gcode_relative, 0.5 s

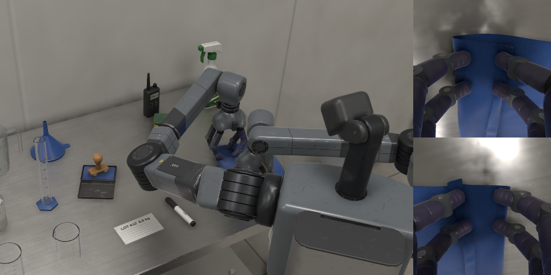R 460 245 20, 0 1 -100, -56 83 1, 35, tips 22 -30 175, 22 24 176, -22 24 176, -22 -24 175. L 642 364 19, 0 0 -100, 56 -83 0, 29, tips 22 25 175, 22 -24 176, -22 -23 176, -22 24 175. Camera -986 135 1332, 78 14 -61, 23 -97 7

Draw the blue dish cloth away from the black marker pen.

T1 G91 G1 X0.2 Y-0.2 Z-0.5 A0.0 B0.0 C0.0 S0.0
T1 M100 (thumb) 0.0 14.2 -2.9
T1 M100 (index) 0.0 -12.5 -5.9
T1 M100 (middle) 0.0 -12.8 -5.4
T1 M100 (ring) 0.0 13.3 -6.1
T2 G91 G1 X0.3 Y-0.5 Z0.3 A0.0 B0.0 C0.0 S32.8
T2 M100 (index) 0.0 -1.1 -0.2
